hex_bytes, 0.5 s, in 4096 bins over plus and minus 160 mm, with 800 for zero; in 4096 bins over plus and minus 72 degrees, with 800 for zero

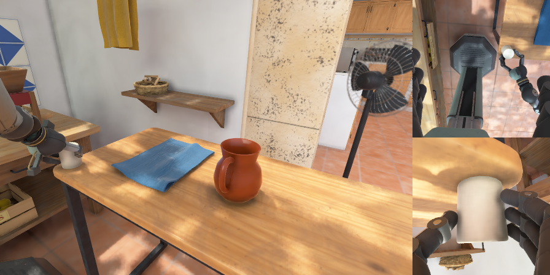R -441 337 630, -4 71 70, -100 1 -7, 52, tips 0 -36 145, 23 29 146, 0 34 147, -23 35 146. L -504 -159 847, 0 100 0, 85 0 -52, 126, tips 0 76 145, 23 -74 147, 0 -74 147, -23 -74 147. Camera 1154, 1 39 92, 100 -2 0

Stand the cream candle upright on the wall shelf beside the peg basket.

6A07F769F800800800B5E8008278068007E08028007F0800800800800800800800800800800000800800800800800800800800800800800800
